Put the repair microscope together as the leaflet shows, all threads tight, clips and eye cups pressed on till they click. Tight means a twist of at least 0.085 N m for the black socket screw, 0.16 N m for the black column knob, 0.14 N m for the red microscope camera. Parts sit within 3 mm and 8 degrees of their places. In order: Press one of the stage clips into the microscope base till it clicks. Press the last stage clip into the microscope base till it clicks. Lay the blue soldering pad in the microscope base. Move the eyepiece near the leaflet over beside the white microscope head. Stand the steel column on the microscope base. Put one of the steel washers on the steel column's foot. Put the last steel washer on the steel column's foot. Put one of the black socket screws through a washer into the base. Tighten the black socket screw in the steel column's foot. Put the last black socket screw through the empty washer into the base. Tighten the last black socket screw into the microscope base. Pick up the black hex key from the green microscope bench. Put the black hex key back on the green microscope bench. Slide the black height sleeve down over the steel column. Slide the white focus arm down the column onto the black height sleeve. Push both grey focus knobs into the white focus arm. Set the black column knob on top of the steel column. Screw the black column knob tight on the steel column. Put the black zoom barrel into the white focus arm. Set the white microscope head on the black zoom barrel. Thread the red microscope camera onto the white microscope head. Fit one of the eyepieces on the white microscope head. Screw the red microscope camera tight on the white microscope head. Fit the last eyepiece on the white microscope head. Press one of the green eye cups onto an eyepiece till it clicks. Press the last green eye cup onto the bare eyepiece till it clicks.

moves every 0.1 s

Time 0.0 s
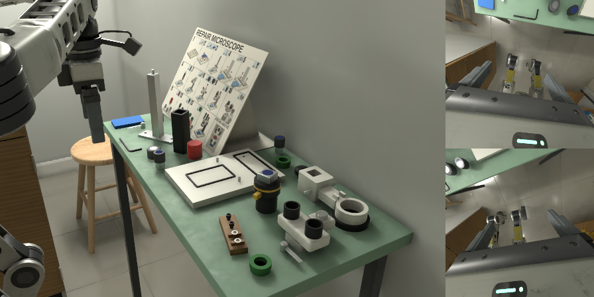C526 R441574418500600500540500408110e439532347 L405560485500600500540500408110e372523546

hold
B501500495
B503500483
B506500466
L501500499 B509500451
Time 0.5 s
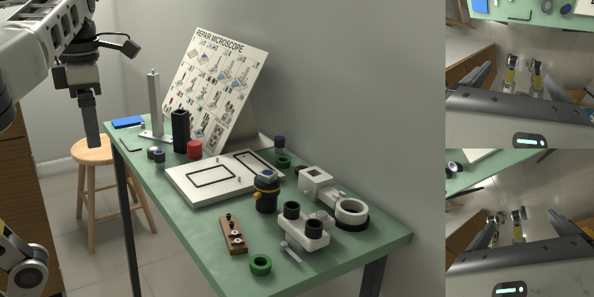C526 R441574413500600500535500406110e436532342 L409560482500600500535500407110e379523545

R500500499 B511499440
R500500499 B512499433
B513499432
B512500436
R500500500 B510500445
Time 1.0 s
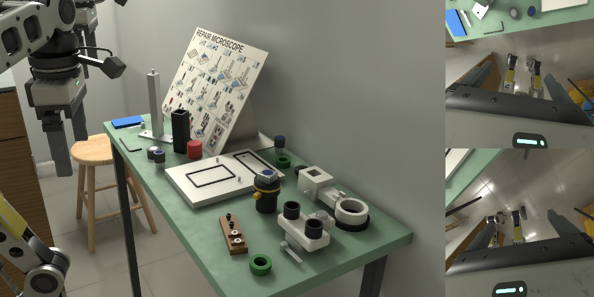C526 R440574389500600500510500400110e418532323 L427560464500600500510500400110e412523534

B507499458
B505499474
R500500501 B503500490
B510500499
B524500501
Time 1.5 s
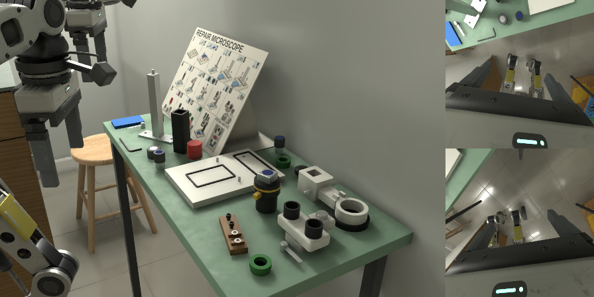C526 R440574383500600500503500400110e412532318 L432560459500600500503500400110e424523528

L502501500 B539500500
B550500500
B555500500
B553500499
B546500499
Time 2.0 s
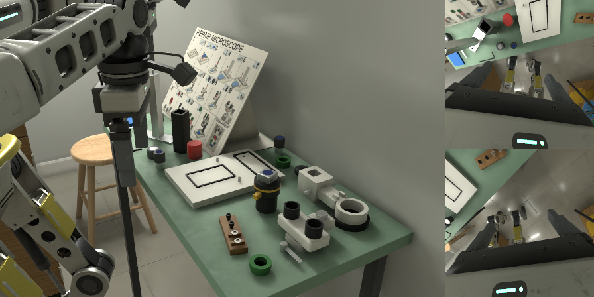C526 R469574384500600500503500400110e438532319 L461561459500600500503500400110e450523529

B534500500
B518500500
B505500504
R498499500 B501500516
B504500532
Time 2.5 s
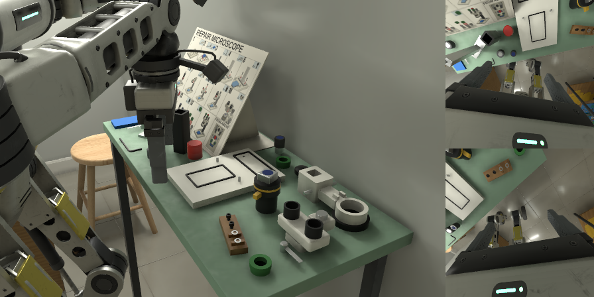C526 R476574386500600500505500400110e450532320 L467560461500600500505500400110e458523531

L501501502 B509501547
R501501501 B511501558
R500500502 B512501565
B513500568
B513500565
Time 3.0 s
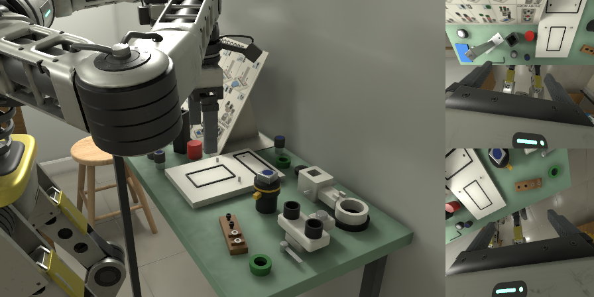C526 R491574411500600500529500404110e479532338 L464560481500600500529500404110e440523545

R501500500 B511500557
B508501546
B505501531
R500500499 B502500515
R500500498
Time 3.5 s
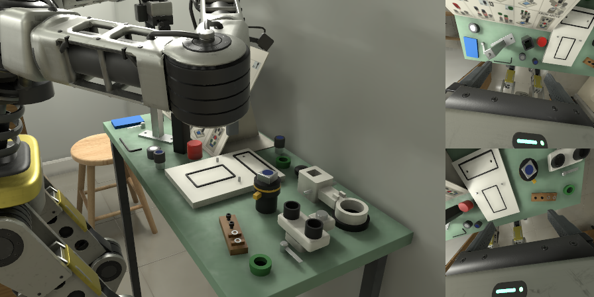C526 R497574424500600500541500409110e496532353 L461561491500600500541500409110e427523552

L500499498
hold
hold
hold
L498500503500500500460
L496501508500499500460e490494506
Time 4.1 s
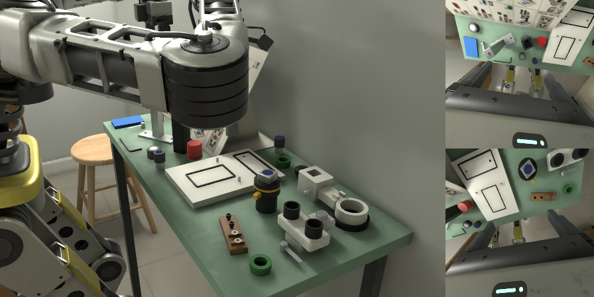C526 R497574424500600500541500409110e495532353 L460560490500600500541500409110e427523552

L492502515500499500460e481491511
L488501521500498500460e474495514
L484501526500497500460
L483501530500497500460
L482502532500498500460
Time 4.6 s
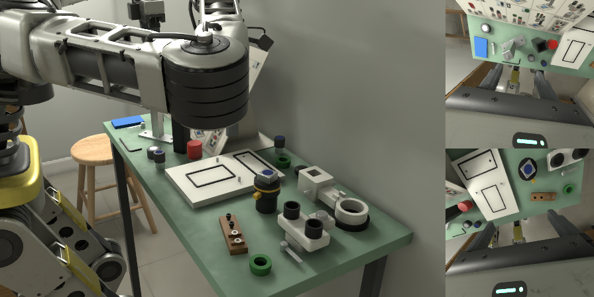C526 R497574424500600500541500409110e495532353 L454561503500600500545500411053e412522560

L482504531500498500472
L483504530500497501500
L483505529501497501500
L484510526501497500500
L486516522500497500500
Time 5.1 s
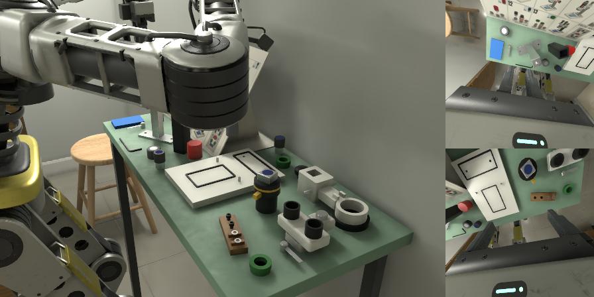C526 R497574424500600500541500409110e495532353 L444564519500600500549500413025e391525565

L489522517
L492527513500498500500
L493531510501498500500
L493533509501498500500
L495534507500498500500
